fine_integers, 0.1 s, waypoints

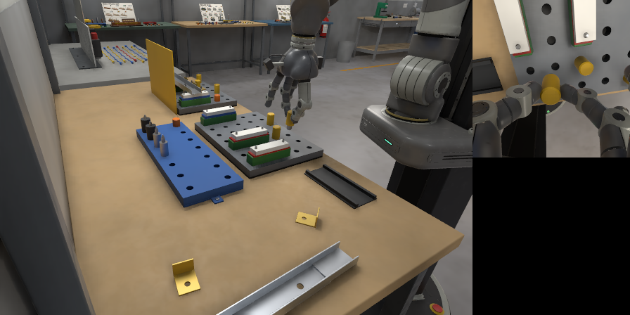R 416 -7 994, 2 -4 -100, 19 -98 4, 19, tips 0 -23 175, 30 95 176, 0 19 177, -30 95 176. Base. Camera 677 758 1282, -12 -87 -48, -99 12 3
41626,-738,99367,30835,2998,265,1898,0,-2300,17492,3034,9465,17650,0,1927,17692,-3034,9496,17605,0,0,0

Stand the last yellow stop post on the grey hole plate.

36664,-122,97367,30838,3182,96,493,0,-866,16952,3034,9456,17658,0,-303,16773,-3034,9506,17597,7,1,-1
